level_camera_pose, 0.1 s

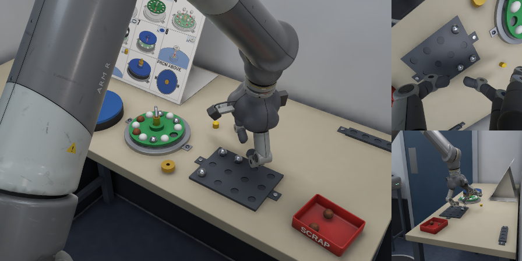R 111 643 763, -5 98 17, -30 -17 94, 27, tips 0 -27 158, 30 124 158, 0 24 160, -30 124 157. Camera 701, 0 61 79, 100 0 0
R528661441495598517470483594027t500500500i500500500m500500500r500500500

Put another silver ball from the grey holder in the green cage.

R524663444495598517473483595028i500501500r500499501
